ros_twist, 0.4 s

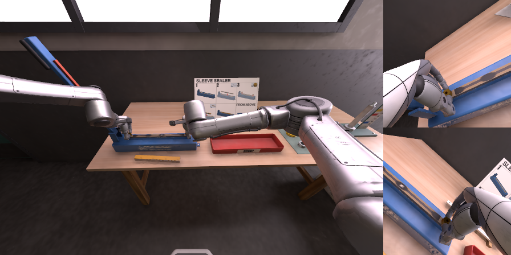R 635 23 90, 0 -1 -100, 99 17 0, 4, tips 17 35 122, 19 64 123, 7 47 76, -11 44 68. L 625 326 90, 0 -1 -100, -99 -17 1, 3, tips 17 -37 122, 19 -66 123, 7 -47 76, -11 -44 68. Base. Head 0 40. Camera 141 2 551, 76 0 -65, 0 -100 0

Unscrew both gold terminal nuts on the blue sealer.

right_twist: {linear: {x: 0.000, y: 0.000, z: 0.000}, angular: {x: -0.01, y: 0.00, z: 1.80}}
right_gripper: {position: 0.000}
right_thumb: {thumb_x: 0.001, thumb_y: 0.005, thumb_z: -0.003}
right_index: {index_x: 0.000, index_y: -0.004, index_z: -0.005}
right_middle: {middle_x: 0.000, middle_y: 0.000, middle_z: -0.012}
right_ring: {ring_x: 0.000, ring_y: 0.003, ring_z: -0.010}
left_twist: {linear: {x: -0.001, y: -0.002, z: 0.001}, angular: {x: -0.01, y: 0.00, z: 1.79}}
left_gripper: {position: 0.000}
left_thumb: {thumb_x: 0.001, thumb_y: 0.003, thumb_z: 0.001}
left_index: {index_x: 0.000, index_y: 0.000, index_z: 0.000}
left_middle: {middle_x: 0.000, middle_y: 0.000, middle_z: -0.012}
left_ring: {ring_x: 0.000, ring_y: -0.003, ring_z: -0.010}
cmd_vel: {linear: {x: 0.000, y: 0.000}, angular: {z: 0.002}}
head: {pan: 0.00, tilt: 0.00}
